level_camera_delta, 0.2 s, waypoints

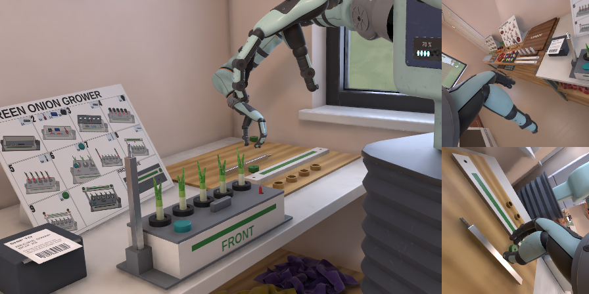R 73 347 1401, -12 98 -15, 76 0 -65, 25, tips 13 20 105, 20 58 105, 6 58 106. L 65 86 624, 0 100 0, 93 0 38, 81, tips 13 10 103, 18 -89 104, 3 -90 105. Base. Camera 421, -1 25 97, 100 5 0

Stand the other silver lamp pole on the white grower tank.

R509516523504500497500t500500500i500500500m500500500 L500500500 B500500500
